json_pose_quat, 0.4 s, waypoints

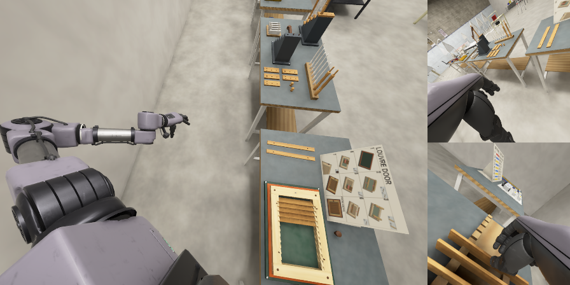R 29 -648 47, -5 -4 -100, -82 -57 7, 14, tips 15 32 124, 22 61 125, 5 61 126, -11 40 66, -27 38 59. L 361 437 260, 0 0 -100, -100 0 0, 96, tips 15 12 123, 26 -105 124, 5 -106 125, -16 -106 122, -40 -102 103. Base. Camera 204 40 954, 30 27 -92, 67 -74 0
{"right": {"position": [0.029, -0.648, 0.047], "rotation": [0.030, 0.887, -0.461, -0.014], "gripper": 0.014, "thumb": [0.015, 0.032, 0.124], "index": [0.022, 0.061, 0.125], "middle": [0.005, 0.061, 0.126], "ring": [-0.011, 0.040, 0.066], "little": [-0.027, 0.038, 0.059]}, "left": {"position": [0.361, 0.437, 0.260], "rotation": [0.000, -0.707, 0.707, 0.000], "gripper": 0.096, "thumb": [0.015, 0.012, 0.123], "index": [0.026, -0.105, 0.124], "middle": [0.005, -0.106, 0.125], "ring": [-0.016, -0.106, 0.122], "little": [-0.040, -0.102, 0.103]}, "base": [0.000, 0.000, 0.000]}

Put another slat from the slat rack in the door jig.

{"right": {"position": [0.029, -0.647, 0.022], "index": [0.021, 0.061, 0.125], "ring": [-0.011, 0.041, 0.066], "little": [-0.027, 0.037, 0.059]}}
